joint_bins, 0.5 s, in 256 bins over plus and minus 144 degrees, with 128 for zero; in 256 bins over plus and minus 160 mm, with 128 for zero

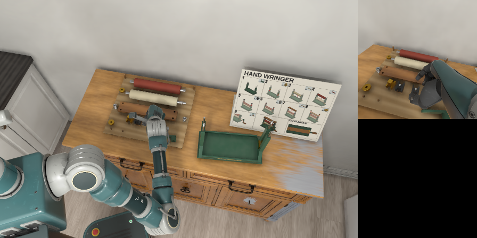R joints -30 26 29 120 41 -52 33, 388 -365 147, 31 37 -87, 82 -58 5, 23, tips 15 20 124, 15 73 126, 6 44 74, -10 40 66, -21 39 59. Torso joints 883. Base. Camera -254 -348 1256, 47 -12 -88, -29 -96 -2

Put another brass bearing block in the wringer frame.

141 135 114 111 142 133 114 61 128 128 128 128 128 128 128 128 128 128 128 128 128 128 128 128 128 128 128
